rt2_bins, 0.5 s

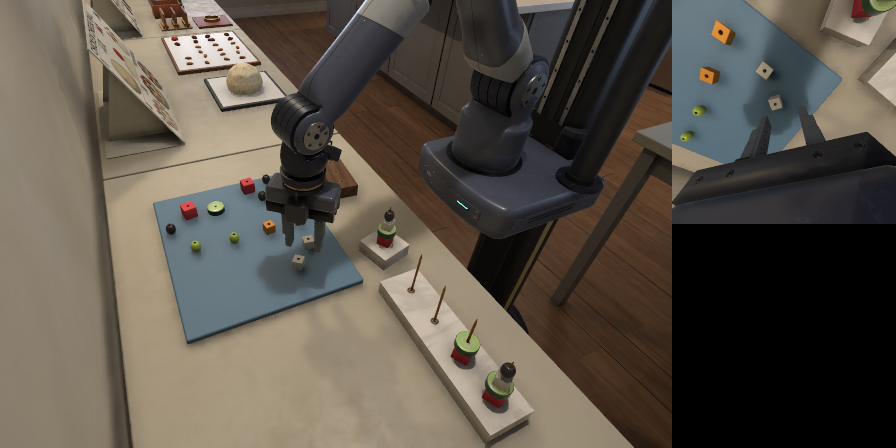R 518 71 88, 0 0 -100, -77 64 0, 41. Base. Camera 714 554 590, -35 -66 -66, -90 43 5

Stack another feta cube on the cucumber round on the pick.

0 134 119 87 127 128 128 170 128 128 128
